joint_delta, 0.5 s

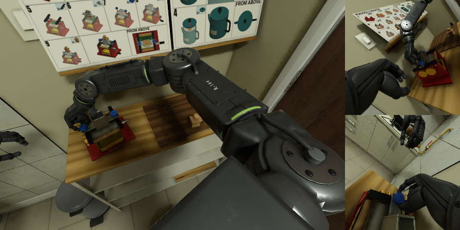R joints 87 20 -102 72 104 -41 -21, 596 17 139, 1 0 -100, 40 92 1, 7, tips 2 26 104, 22 54 105, 5 37 59, -8 34 53, -18 34 47. L joints 75 62 -87 95 134 -30 -60, 568 185 199, 23 -39 -89, -45 77 -46, 20, tips 12 -23 104, 18 -56 105, 3 -55 105, -10 -56 102, -23 -58 92. Torso joints 745. Base. Head -38 50. Camera 115 -46 611, 51 -40 -76, -62 -79 0

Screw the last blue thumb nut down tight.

R501500499500499501502510t500493500i501506500m500500499r500500500l500500499 L500500500500500500500501t500500500i500500500m500500500r500499500l500499500 B500500500 E500500
